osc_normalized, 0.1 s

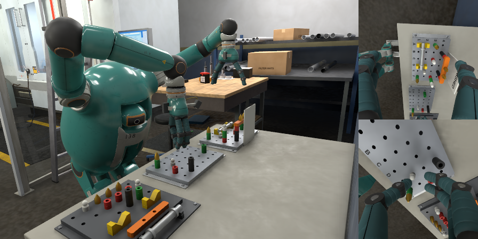R 456 -132 96, 1 -2 -100, 86 -50 2, 21, tips 0 -20 145, 12 18 147, -12 19 147. L 417 333 226, 0 0 -100, 100 -1 0, 126, tips 0 75 145, 12 -74 147, -12 -74 147. Base. Camera 908 -757 390, -56 78 -27, 82 57 -4

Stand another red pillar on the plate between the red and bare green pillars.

[-0.010, -0.147, 0.010, 0.000, 0.000, 0.000, 0.67, 0.000, 0.000, 0.000, 0.000, 0.000, 0.000, 0.000, 0.000, 0.000, 0.000, 0.000, 0.000, 0.000, 0.000, 0.000, -1.00, 0.000, 0.000, 0.000, 0.000, 0.000, 0.000, 0.000, 0.000, 0.000, 0.000, 0.000, 0.000]
